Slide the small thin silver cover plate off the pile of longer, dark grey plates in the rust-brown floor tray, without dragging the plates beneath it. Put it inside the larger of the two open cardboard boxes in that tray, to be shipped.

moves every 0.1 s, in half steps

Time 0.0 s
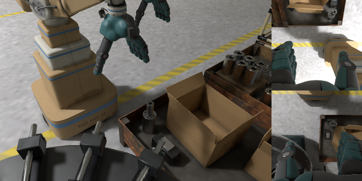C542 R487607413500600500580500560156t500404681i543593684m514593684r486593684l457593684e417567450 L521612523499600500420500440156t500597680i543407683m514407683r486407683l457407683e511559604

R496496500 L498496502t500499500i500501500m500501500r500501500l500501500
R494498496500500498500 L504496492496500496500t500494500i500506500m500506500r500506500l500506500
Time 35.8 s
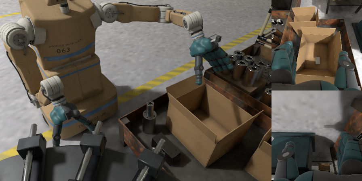C542 R432700391528588463580500560156t500404681i543593684m514593684r486593684l457593684e368696458 L594650453539577449420500439156t500597680i543406683m514406683r486406683l457406683e544620563

done
